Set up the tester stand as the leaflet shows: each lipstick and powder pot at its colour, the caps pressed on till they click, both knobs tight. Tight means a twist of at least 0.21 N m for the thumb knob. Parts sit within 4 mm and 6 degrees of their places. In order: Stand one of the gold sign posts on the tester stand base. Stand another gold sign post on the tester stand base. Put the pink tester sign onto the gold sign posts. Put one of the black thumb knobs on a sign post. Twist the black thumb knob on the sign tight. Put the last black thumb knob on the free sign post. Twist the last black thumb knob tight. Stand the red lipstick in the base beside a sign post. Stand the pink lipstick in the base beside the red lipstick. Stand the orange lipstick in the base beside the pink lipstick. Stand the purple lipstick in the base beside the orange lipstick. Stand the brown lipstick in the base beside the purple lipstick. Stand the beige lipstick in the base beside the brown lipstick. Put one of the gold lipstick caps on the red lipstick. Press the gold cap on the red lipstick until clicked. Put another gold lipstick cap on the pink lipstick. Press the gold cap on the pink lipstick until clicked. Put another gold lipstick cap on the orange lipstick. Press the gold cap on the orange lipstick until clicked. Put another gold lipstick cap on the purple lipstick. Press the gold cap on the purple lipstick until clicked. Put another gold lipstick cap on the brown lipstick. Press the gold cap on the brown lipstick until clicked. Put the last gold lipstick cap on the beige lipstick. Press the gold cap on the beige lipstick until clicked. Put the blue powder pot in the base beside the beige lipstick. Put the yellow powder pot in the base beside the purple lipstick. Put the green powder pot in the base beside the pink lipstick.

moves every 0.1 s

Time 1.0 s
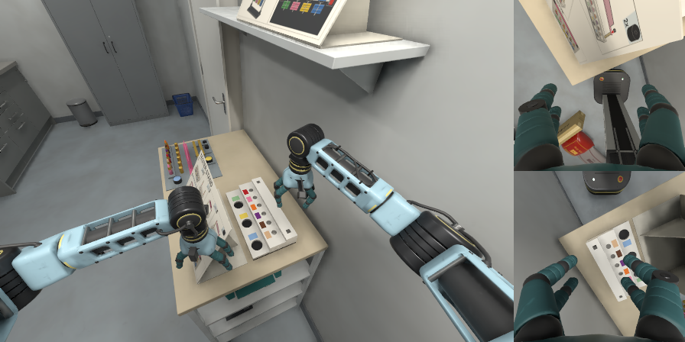C542 R528625353498600500400498503059t519464631i519539631m481539631r481461631e576585292 L467640312500600500600500497112t519566631i519434631m481434631r481566631e399589277 E502542

R475466505500500498500t500512500i500489500m500489500r500511500
R484477503t500512500i500488500m500488500r500512500
Rt500512500i500488500m500488500r500512500
Rt500506500i500487500m500487500r500513500
R501498499t500505500i500494500m500494500r500506500
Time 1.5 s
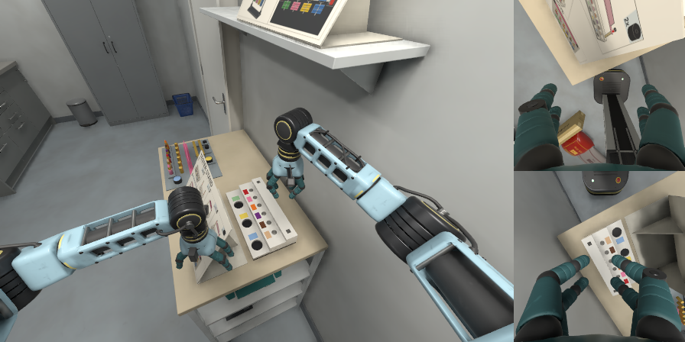C542 R522617355500600500400500503027t519480631i519523632m481523632r481477632e569579296 L467640312500600500600500497112t519566631i519434631m481434631r481566631e399589277 E502542

R501499498500500500500i500494500m500494500r500506500
R501499498t500507498i500492497m500492497r500508497
Rt500502499i500496499m500496499r500504499
Rt500499500i500499500m500499500r500501500 B500504503
Rr500498501 B500512507
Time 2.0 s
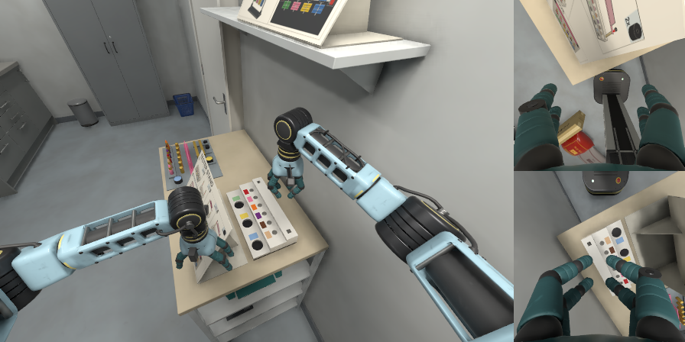C542 R522617355500600500400500503018t519483631i519517631m481517631r481483631e568579296 L466640312500600500600500497112t519566631i519434631m481434631r481566631e398589277 E502542

B500520512
B499528516
B499535520
B499542524
B498548528
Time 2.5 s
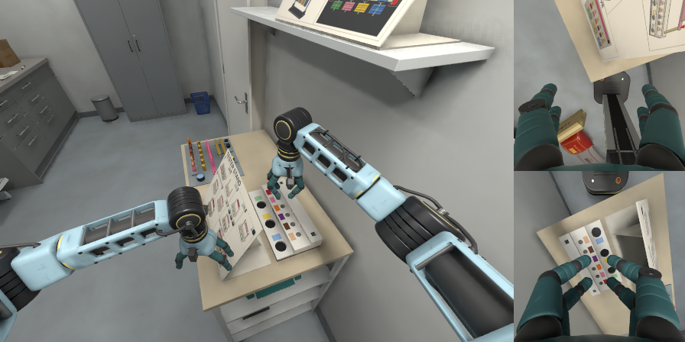C542 R522617355500600500400500503021t519481631i519518631m481518631r481482631e568579296 L466640312500600500600500497112t519566631i519434631m481434631r481566631e398589277 E502542

B498554532
B497558534
B497561536
B497563537
B498565538
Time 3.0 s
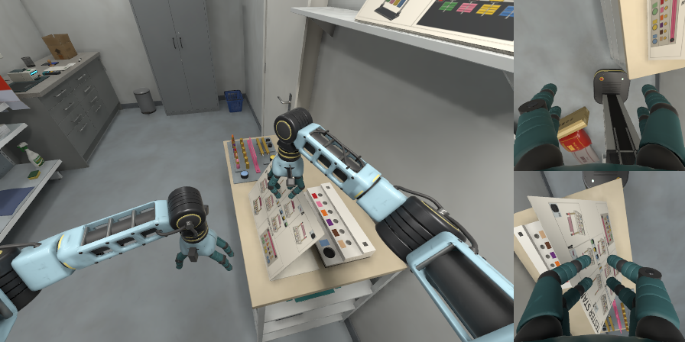C542 R522617355500600500400500503021t519481631i519518631m481518631r481482631e573579294 L467640312500600500600500497112t519566631i519434631m481434631r481566631e403589278 E502542

B497565538
B497565538
B497563537
B498560535
B498556533
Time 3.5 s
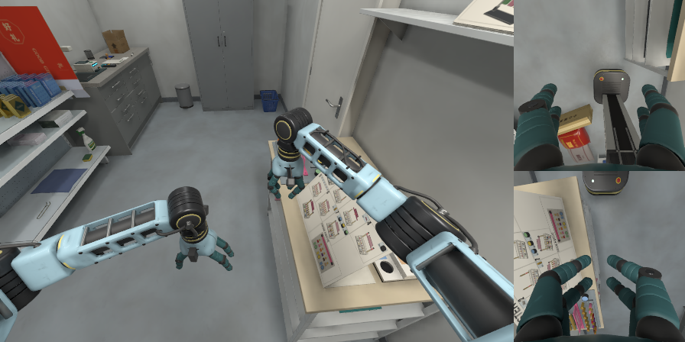C542 R522617355500600500400500503021t519481631i519518631m481518631r481482631e573579295 L467640312500600500600500497112t519566631i519434631m481434631r481566631e403589278 E502542

B498551530
B498546527
B499540523
B499533520
B499525515
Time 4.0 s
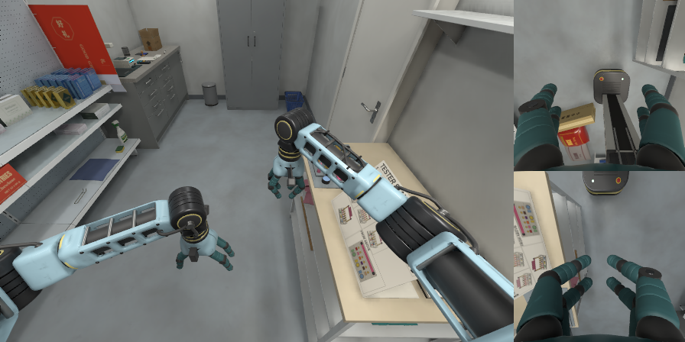C542 R523617355500600500400500503021t519481631i519518631m481518631r481482631e570579296 L467640312500600500600500497112t519566631i519434631m481434631r481566631e400589277 E502542

B499517510
B500509505
B501503502
B505500500
B509499499
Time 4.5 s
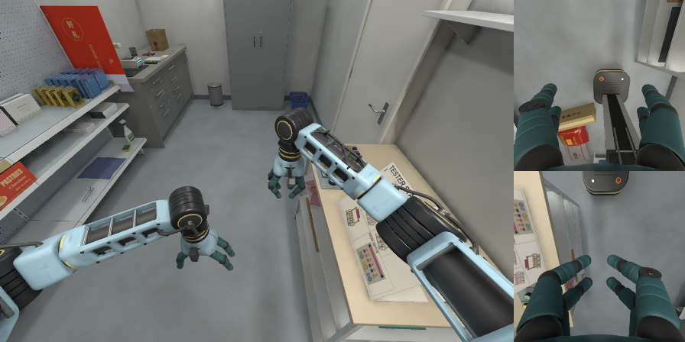C542 R522617355500600500400500503021t519481631i519518631m481518631r481482631e568579296 L467640313500600500600500497112t519566631i519434631m481434631r481566631e399589278 E502542

B514500500
B518500500
B522500500
B526500500
B531501500
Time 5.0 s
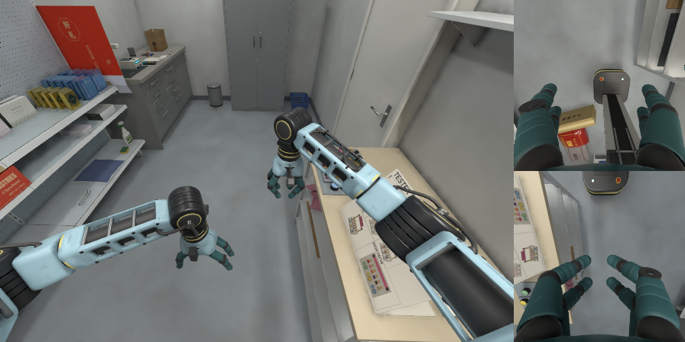C542 R522617355500600500400500503021t519481631i519518631m481518631r481482631e569579295 L467640312500600500600500497112t519566631i519434631m481434631r481566631e399589276 E502542

B535501500
B538501500
B542500500
B545500500
B548501500
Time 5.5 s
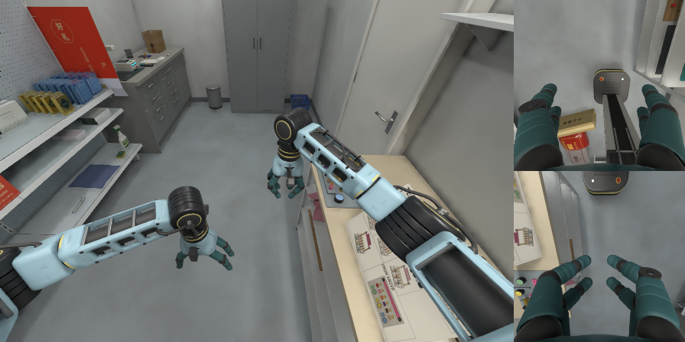C542 R522617355500600500400500503021t519481631i519518631m481518631r481482631e569579296 L467640312500600500600500497112t519566631i519434631m481434631r481566631e399589278 E502542

B550501500
B553501500
B554501500
B556501500
B557501500
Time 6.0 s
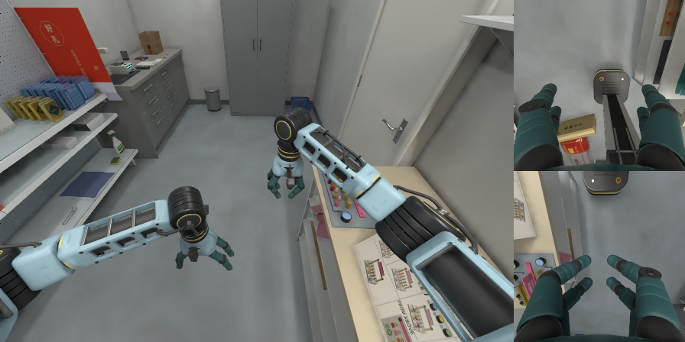C542 R522617355500600500400500503021t519481631i519518631m481518631r481482631e568579293 L467640312500600500600500497112t519566631i519434631m481434631r481566631e399589274 E502542

B559501500
B559501500
B559501500
B559501500
R501499498 B558501500
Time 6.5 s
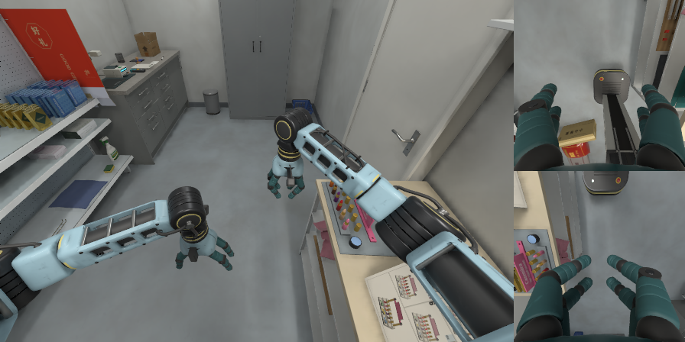C542 R522617355500600500400500503021t519481631i519518631m481518631r481482631e568579293 L467640312500600500600500497112t519566631i519434631m481434631r481566631e399589274 E502542

B557500500
B556500500
B555501500
B552501500
B550501500
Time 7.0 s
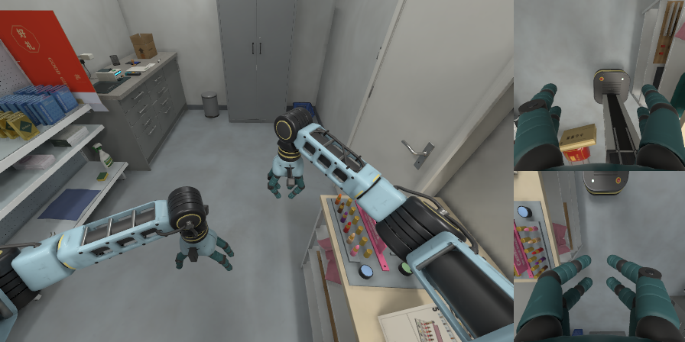C542 R522617355500600500400500503021t519481631i519518631m481518631r481482631e568579293 L467640312500600499600500497112t519566631i519434631m481434631r481566631e399589274 E502542

B548501500
B545501500
B541500500
B538500500
B534501500
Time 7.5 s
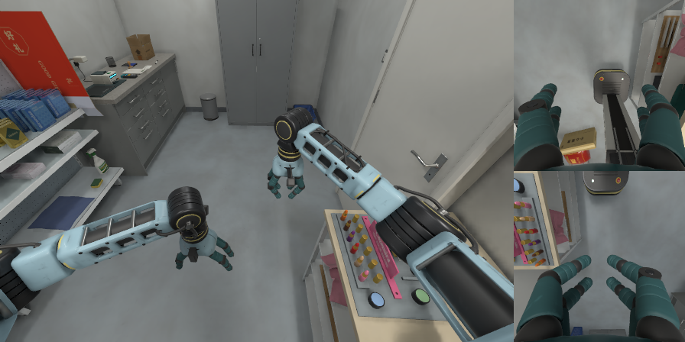C542 R522617354500600500400500503021t519481631i519518631m481518631r481482631e569579293 L467640312500600499600500497112t519566631i519434631m481434631r481566631e399589275 E502542

B530501500
B526500500
L500499498 B523500500
B518500500
B513501500
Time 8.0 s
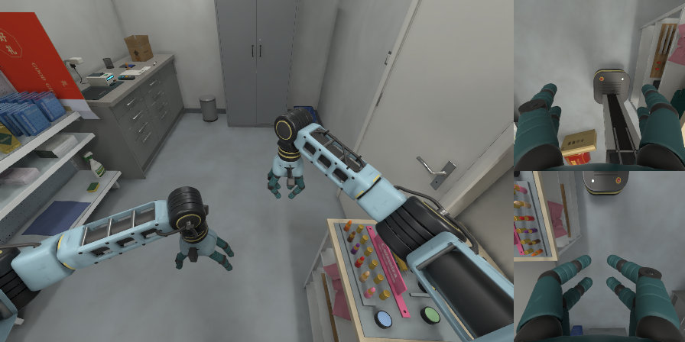C542 R522617354500600500400500503021t519481631i519518631m481518631r481482631e569579294 L467640312500600499600500497112t519566631i519434631m481434631r481566631e399589276 E502542

B509500500
hold
hold
hold
E496501
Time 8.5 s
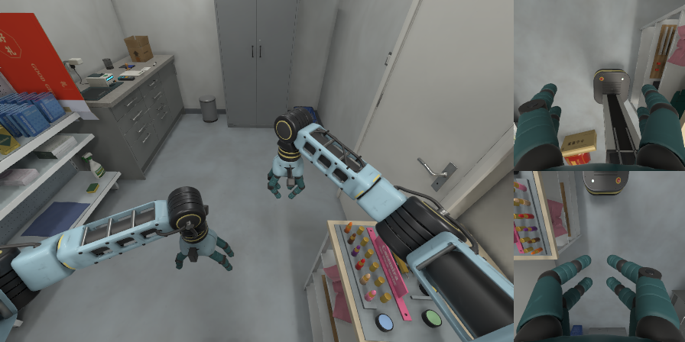C542 R522617355500600500400500503021t519481631i519518631m481518631r481482631e569579296 L467640312500600500600500497112t519566631i519434631m481434631r481566631e399589277 E502542

E478503
E450506
E416511
E384515
E360518
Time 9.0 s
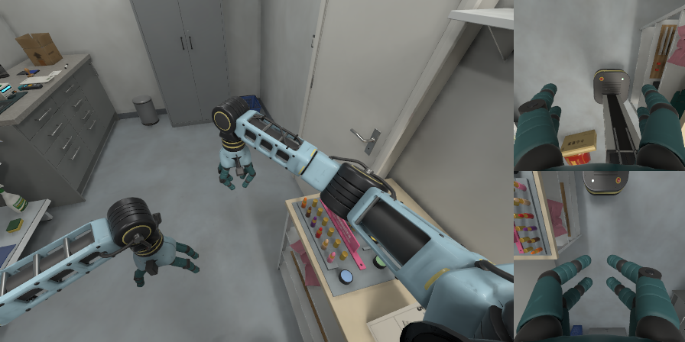C545 R477616354500600500405500469021t519481631i519518631m481518631r481482631e541578315 L440639295500600500595500532112t519566631i519434631m481434631r481566631e389588239 E482545

E346520
E344521
E353520
E372517
E401513
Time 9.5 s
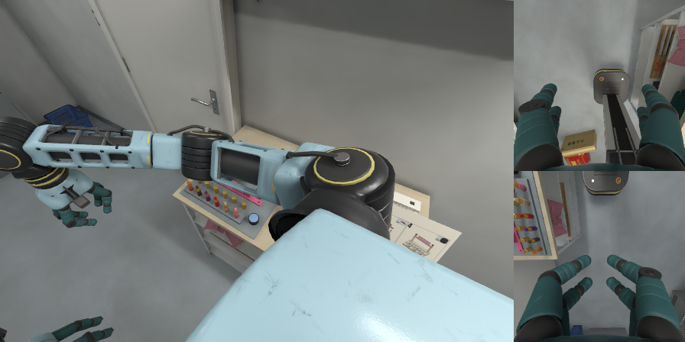C550 R402614310500600500448500415021t519481631i519518631m481518631r481482631e477576322 L412637241500600500552500585112t519566631i519434631m481434631r481566631e409586165 E442550

E437508
hold
hold
hold
hold
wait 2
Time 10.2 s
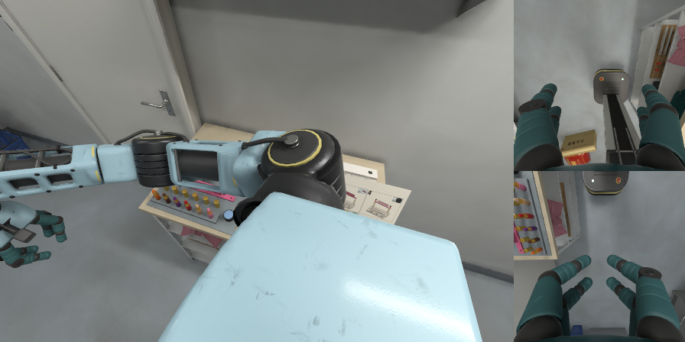C552 R387614287500600500468500405021t519481631i519518631m481518631r481482631e457576314 L412636222500600500532500595112t519566631i519434631m481434631r481566631e426586147 E429552

hold
R502502500 L501502500
R502507500e499506499 L501507500e499507501
R502514500e499514499 L501514500e499515501
R502521501e499522499 L502521500e499523501
R501527501e499526498 L501527500e500528501
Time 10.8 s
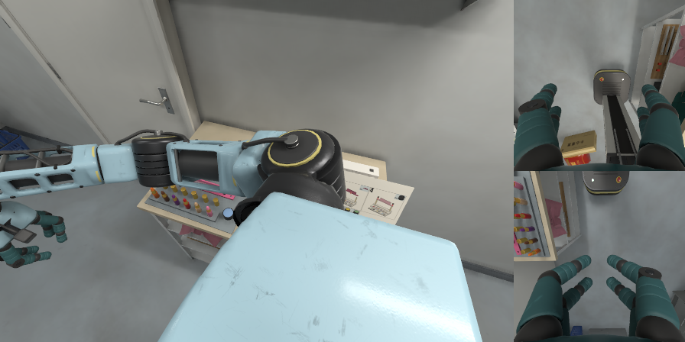C552 R387614287500600500468500405021t519481631i519518631m481518631r481482631e457575314 L412637222500600500532500595112t519566631i519434631m481434631r481566631e425584147 E429552

R501533500e500529498 L501533500e501530501
R501532500e500529498 L501532500e501529501
R502530500e500528499 L502530500e500528501
R502527500e499527499 L502527500e499527501
R502527500e499527499 L502527500e499528501
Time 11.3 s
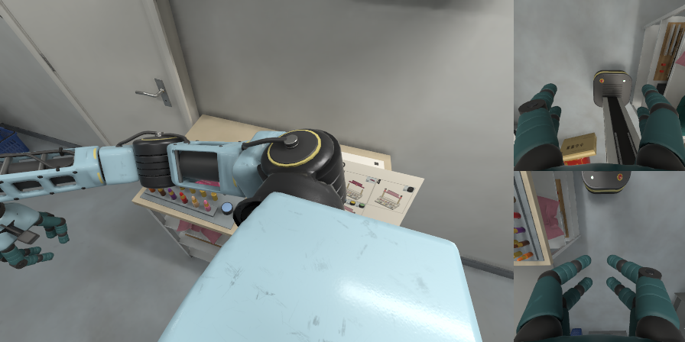C552 R387616287500600500468500405021t519481631i519518631m481518631r481482631e458577314 L412638222500600500532500595112t519566631i519434631m481434631r481566631e426586147 E429552

R502527500e499527499 L501527501e499529501
R502527500e499528499 L501527501e500529501
R501527501e499527499 L501527500e500529501
R501527501e499527498 L501527500e500528501
R501526500e499526498 L501526500e500527501
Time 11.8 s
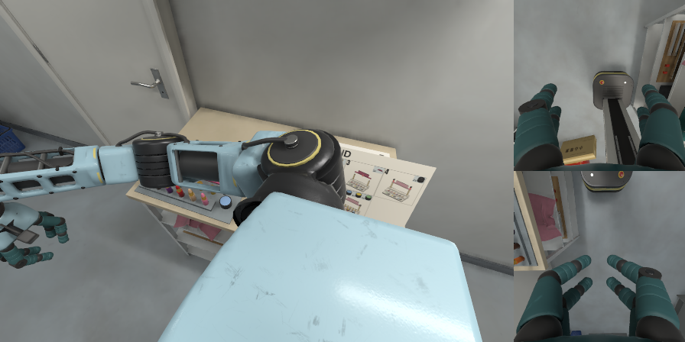C552 R387616287500600500468500405021t519481631i519518631m481518631r481482631e457575314 L412638222500600500532500595112t519566631i519434631m481434631r481566631e426585147 E429552

R502525500e499525499 L501525500e499526501
R502526500e499526499 L501526500e499527501
R502527500e499527499 L501527500e499528501
R502527500e499528499 L501527500e500529501
R501524500e499526499 L501524500e499527501
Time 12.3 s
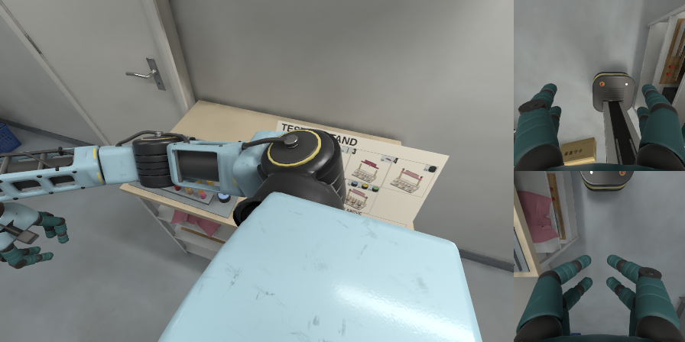C552 R387615287500600500468500405021t519481631i519518631m481518631r481482631e457575314 L412638222500600500532500595112t519566631i519434631m481434631r481566631e426585147 E429552

R501518500e498522499 L502518500e499523501
R501511501 L502511500e498514501
Le499508501
R502501500
R502500500
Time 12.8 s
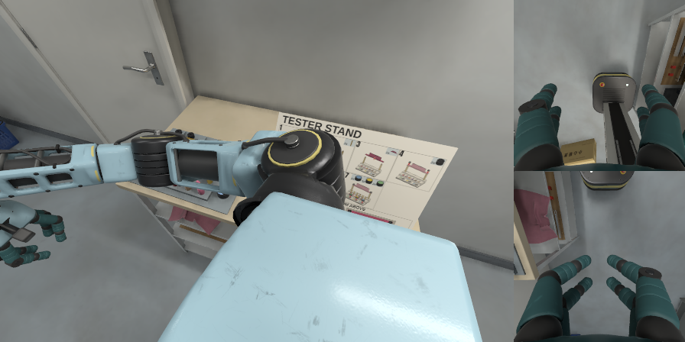C552 R387613287500600500468500405021t519481631i519518631m481518631r481482631e457576314 L412636222500600500532500595112t519566631i519434631m481434631r481566631e425585147 E429552

hold
hold
R504499511497500502500
R507497523494499504500
R511495542488499507500
R515494556485499509500
